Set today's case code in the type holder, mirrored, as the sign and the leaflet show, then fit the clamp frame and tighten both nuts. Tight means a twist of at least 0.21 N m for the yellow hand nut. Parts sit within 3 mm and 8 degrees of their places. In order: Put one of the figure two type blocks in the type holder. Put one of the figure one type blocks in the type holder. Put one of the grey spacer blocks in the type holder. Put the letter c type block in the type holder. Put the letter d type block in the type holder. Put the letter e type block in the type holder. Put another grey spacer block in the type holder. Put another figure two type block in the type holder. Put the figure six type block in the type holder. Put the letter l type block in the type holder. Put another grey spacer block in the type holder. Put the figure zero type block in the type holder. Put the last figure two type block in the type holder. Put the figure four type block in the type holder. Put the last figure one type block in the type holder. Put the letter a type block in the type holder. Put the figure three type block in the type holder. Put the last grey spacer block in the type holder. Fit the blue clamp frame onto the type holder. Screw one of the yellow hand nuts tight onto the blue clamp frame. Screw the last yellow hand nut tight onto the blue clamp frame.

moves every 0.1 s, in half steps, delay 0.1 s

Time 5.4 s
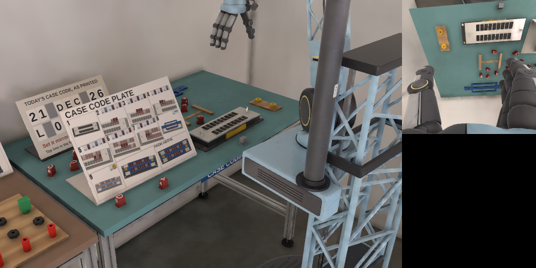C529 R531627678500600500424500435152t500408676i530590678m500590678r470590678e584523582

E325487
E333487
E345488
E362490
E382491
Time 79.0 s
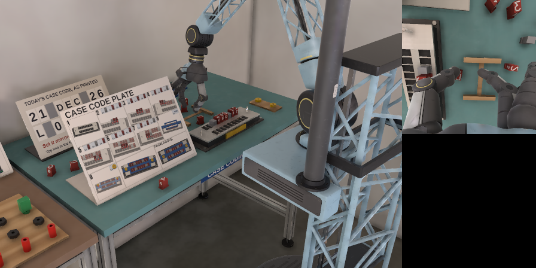C529 R486689654486598485427500569040t500467676i530624658m500530678r470624657e560543614

R419514567
R429512559
R445510548502502501500
R463506535
R477502521
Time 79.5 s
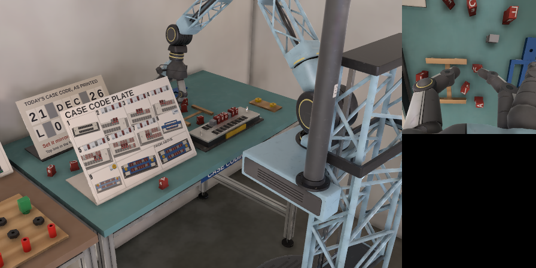C529 R464693673486598485428501570039t500467676i530624658m500530678r470625657e547557625

R488500511
hold
hold
hold
hold
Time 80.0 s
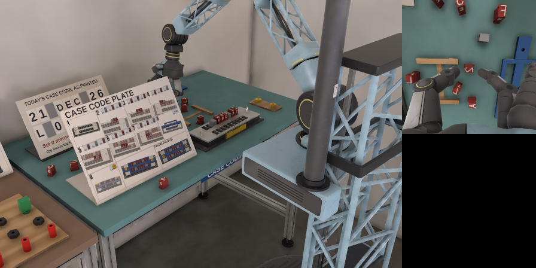C529 R461694676486598485428500570039t500467676i530624658m500530678r470625657e545559627

hold
R502520501m500499500
R501538503t500503499i500498502m500494498r500498502
R501538503t500501500i500501499m500499500r500501500
R501524503t500502500i500500499m500497500r500499500
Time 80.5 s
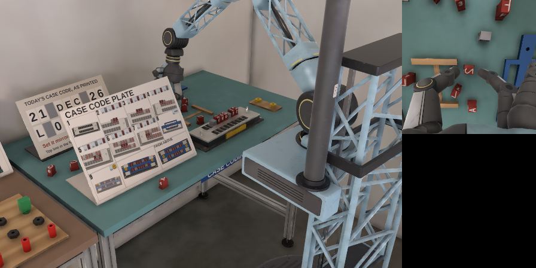C529 R461698677485598485428500570038t500468676i530624658m500529678r470624657e544561628

R501510503t500506499i500498502m500492498r500497503
R499504502t500502500i500502498m500498500r500500499
R500502500t500504501m500496501r500503497
R501502498t500503501
Rt500504501i500503497m500497501
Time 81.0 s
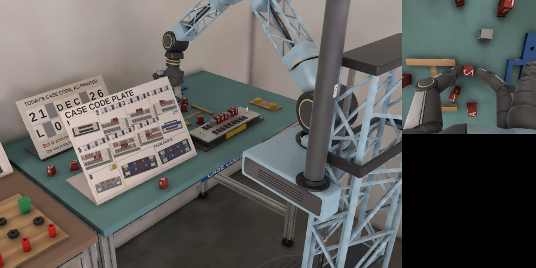C529 R461701677485598485428500570029t500472676i530622660m500524678r470620661e543563629

R500502500t500505500m500495500
Rt500505500
R500500500t500504499i500503498m500494498r500503497
Rt500507497i500499500m500488495r500500499
Rt500511496i500495504m500482493r500496503
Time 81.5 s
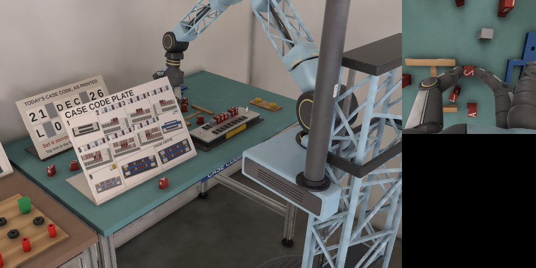C529 R461702677485598485428500570021t500476676i530621660m500520678r470620661e543563630

R500496500t500509496i500492506m500485494r500494505
R501480498500498500500t500510496i500492506m500484494r500495504
R503462495500492500500i500492506r500496503
R519452486500466500500t500510497i500492505m500483494r500497502
R537454476500438500500t500511496i500492505r500497502
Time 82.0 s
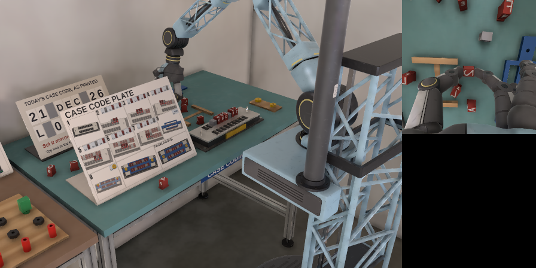C529 R462696676486598485424500565019t500477675i530612667m500519678r470611668e544561628

R547466471500422500500i500492505m500482493
R551478469498416499500i500492505r500498501
R552486467498414499500i500492505m500483494
R553488465499412497500i500494503r500498501
R552486464499412497500t500510497r500496502e530486498
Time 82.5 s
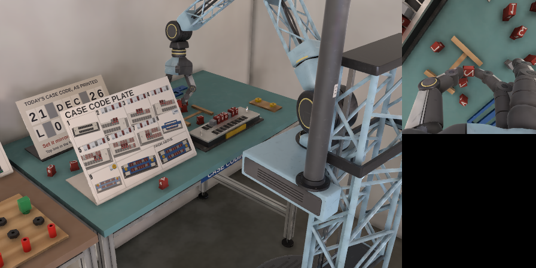C529 R475689668500598480400499496018t500477675i530600674m500519678r470607671e554556628

R551486466498414499500
R551488466498414499500i500498501m500484494r500496502
R550488463501414498500i500497501r500496502
R547488461501414498500t500510497m500485494r500496502
R547488461499414497500t500509497r500496502
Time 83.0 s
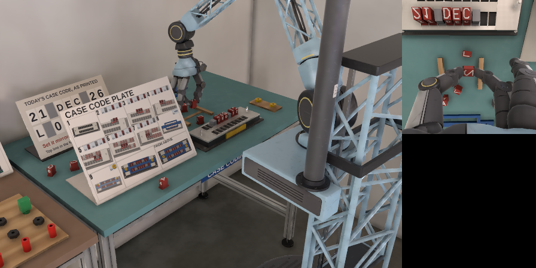C529 R490685659515598487435500424019t500477675i530596676m500519678r470601673e562550625

R544490457499414497500m500486495r500496502
R542490453500414500500
R537490450500416500500r500497501e536470471
R533492445499416497500
R526494438499416497500
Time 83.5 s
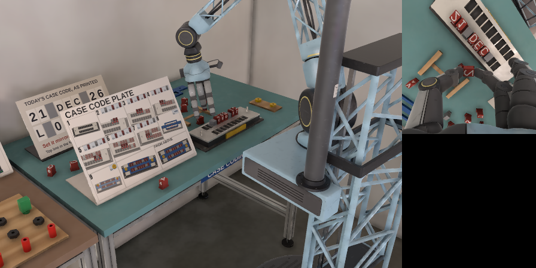C529 R501683647520598503511500401019t500477675i530595676m500519678r470596676e571542617

R520496432500418500500r500499500
R516506434500424500500
R511520443498434499500
R503534466498462499500
R502542489
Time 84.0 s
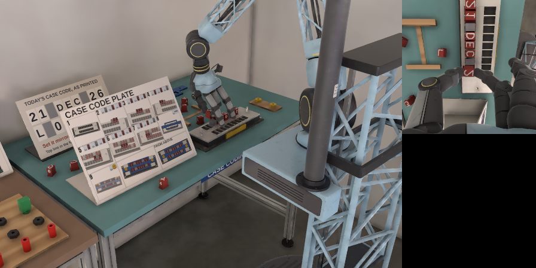C529 R505685630514598515573500432019t500477675i530595676m500519678r470595676e576535608

R501536498
R500522500499500502500
hold
R502502501
hold
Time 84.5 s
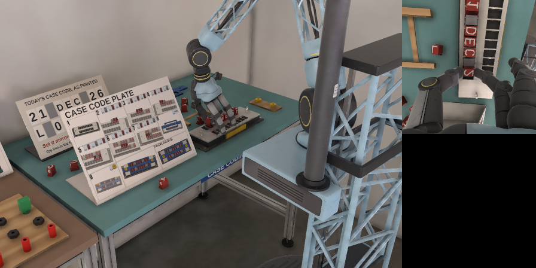C529 R506692630514598515574500433019t500477675i530595676m500519678r470595676e573538612

hold
hold
R500502500501504498500
R498504499499506497500
R498506499
R498508499500502500500
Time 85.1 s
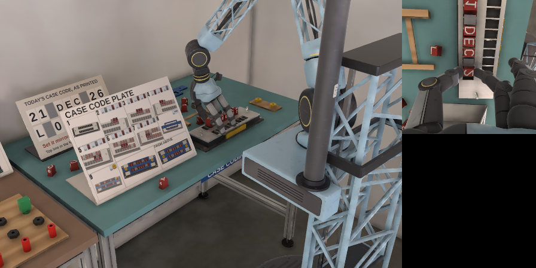C529 R506692630515598515572499431019t500477675i530595676m500519678r470595676e572538613

R500508500
R500506500
R502506501
hold
hold
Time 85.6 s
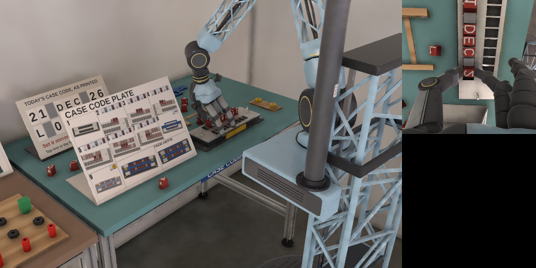C529 R505693630515598515572499431018t500477675i530595676m500519678r470595676e571539613

R502500501
R502494501
R501490503
R501488503
hold
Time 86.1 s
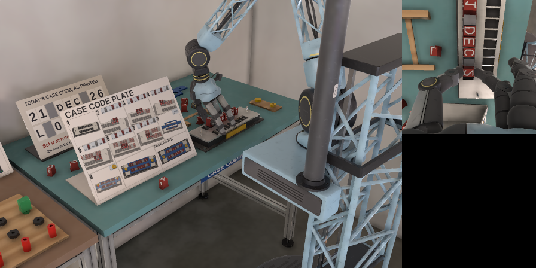C529 R505692630515598515572499430019t500477675i530595676m500519678r470595676e572538612

hold
hold
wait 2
R498500499501500498500
R497502498503498495500
R497502498503498492500
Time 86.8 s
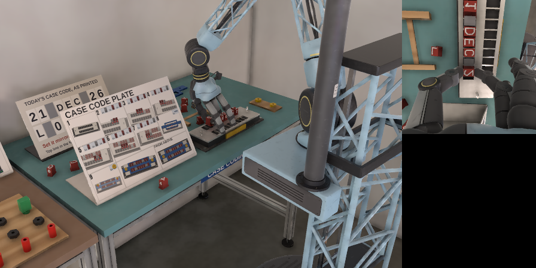C529 R505691630516598515572499431019t500477675i530595676m500519678r470595676e572538612

R498502499502498494500
R500508500
R501512498501500498500
R501510498
R500508500
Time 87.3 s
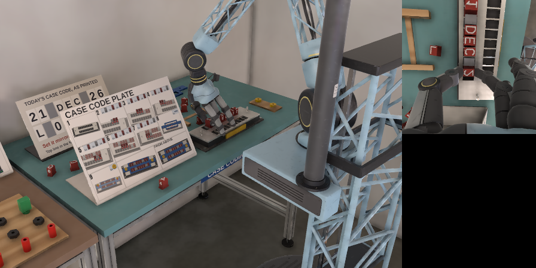C529 R505693630520597517573497431019t500477675i530595676m500519678r470595676e568540613

hold
hold
hold
Rt500506498m500489496
Rt500502500m500496499
Rt500499500m500501500
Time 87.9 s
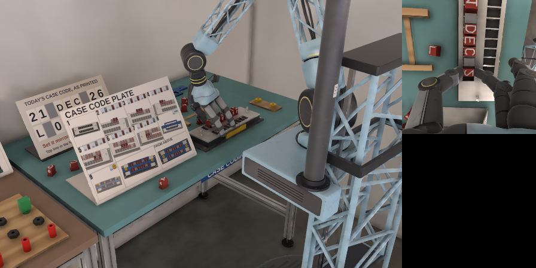C529 R505694630520597517573497431019t500477675i530595676m500519678r470595676e568540614

R502502501
Rt500499500m500501500
Rt500499500
Rt500497500m500503500
Rt500495500m500504500
hold
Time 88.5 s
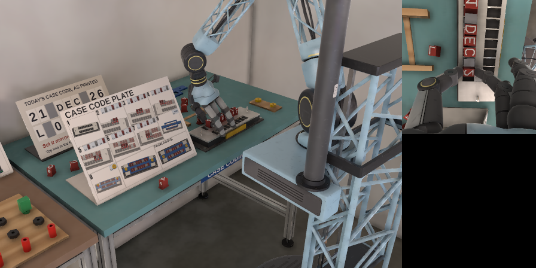C529 R505694630520597517573497431023t500475676i530595676m500521678r470595676e568540614

Rt500498500i500514493m500503500r500513493
R500496500i500520489r500517491e506500502
R500478500t500497500i500520488m500505500r500517490e514492493
R500456504500502500500t500496500i500515489m500505500r500515490
R499436521500508500500i500512491r500513490
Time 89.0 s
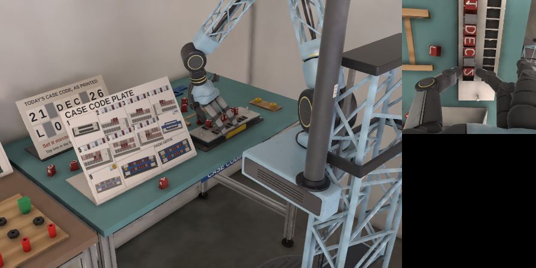C529 R505692630519597517573497431032t500471676i530612667m500526678r470609668e569540614

R499424538499514502500i500509493r500510492
R501414553499520502500r500507494
R501408560500524500500i500502498r500504497
R499406568500526500500
R496406569499526502500
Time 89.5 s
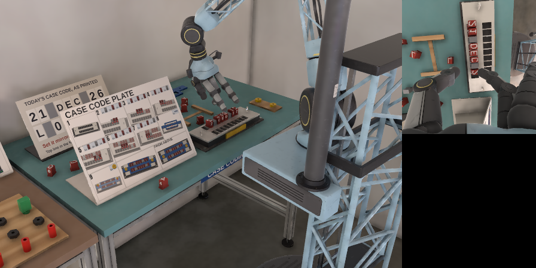C529 R505674639520597514564498423040t500467676i530624657m500530678r470623658e578533605

R489404565499530502500i500503497
R482402557499534502500e504502505
R464402548499542502500
R450406537499550502500
R428422513499556502500
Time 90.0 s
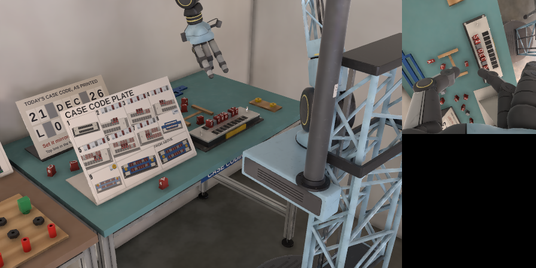C529 R501645656521598506535498406040t500467676i530622659m500530678r470624657e581532604

R410440487501558503500
R402460463502558501500
R399478447501554503500
R400492440501550503500
R403498440501548503500
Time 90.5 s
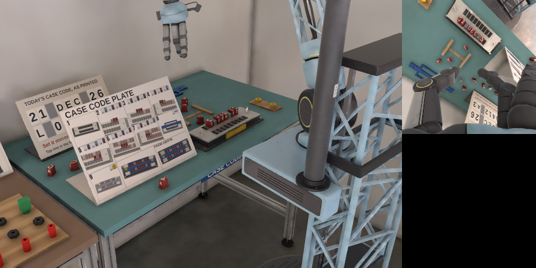C529 R480630652520598496488498401040t500467676i530622659m500530678r470624657e567536607

R405502436501546503500
R405502434502546504500
R405502434502546504500e447518494
R405500434502546504500
R405504434502548504500
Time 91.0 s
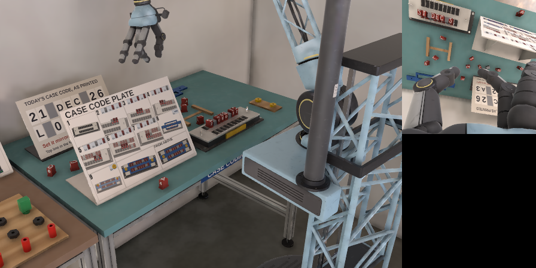C529 R451630633513599489442499419040t500467676i530622659m500530678r470624657e550541606

R405504429502550504500
R407510430502552504500
R409518434502554504500
R412528434502558504500
R413536432505562503500
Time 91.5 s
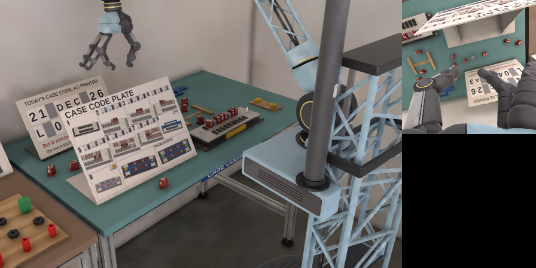C529 R425632615506599487411499455040t500467676i530622659m500530678r470624657e533547601

R421544427505566503500
R426554426505570503500
R434560429506572502500
R441564433504572500500
R446572436504572500500e453522458
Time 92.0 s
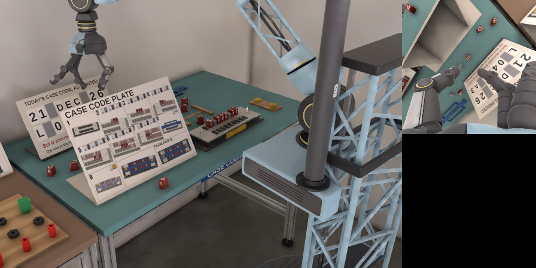C529 R404645596498600490402500518040t500467676i530622659m500530678r470624657e518552589

R450578441504574500500
R450582444506574499500
R449580443506572499500
R449582443504574498500
R450586441504576498500
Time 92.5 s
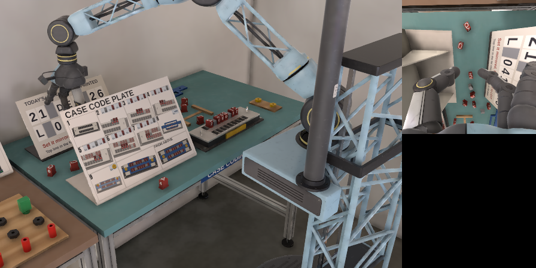C529 R391663581496600496431500572040t500467676i530622659m500530678r470624657e502561576

R450588437502576497500
R453588436502576497500
R460576448501566498500e451564454
R468560458500552500500e465554480
R478538471500536500500e478540498
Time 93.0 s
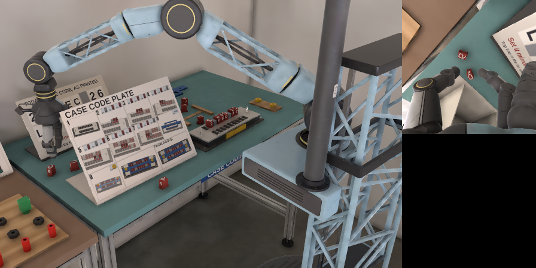C529 R376688563500600500501500600040t500467676i530622659m500530678r470624657e486579561

R486522481500522500500e486526503
R493510493502510501500e493512503
hold
R502500501499500502500
hold
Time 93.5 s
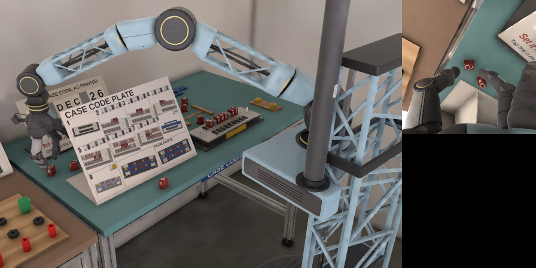C529 R373694559500600501520499598040t500467676i530622659m500530678r470624657e482586560

hold
R500498500
hold
hold
R499518502500496500500t500501500i500502498m500498500
R499536502500494500500m500497499
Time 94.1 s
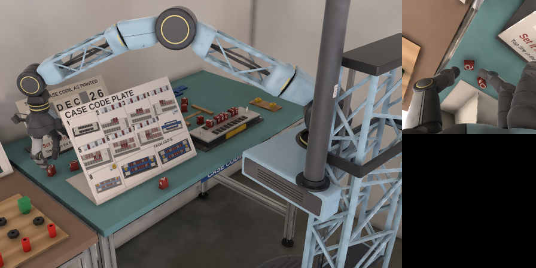C529 R373694559500600500520500598040t500467676i530622659m500530678r470624657e482585561

R499536502t500505499i500500499m500492498r500497503
R501522503t500503500i500503497m500498500r500500499
R502508501t500502500m500498500r500499500
R500504500t500505499i500503497m500494499r500498501
R500502500t500502500i500505496m500498500r500503497
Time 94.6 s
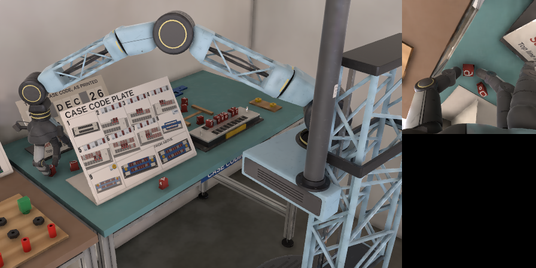C529 R373701559500600500518500598032t500470676i530620661m500526678r470620661e480589561

R500502500t500504500m500496500
Rt500503501m500497501
Rt500504501
Rt500504500m500497500
Rt500501500m500499500
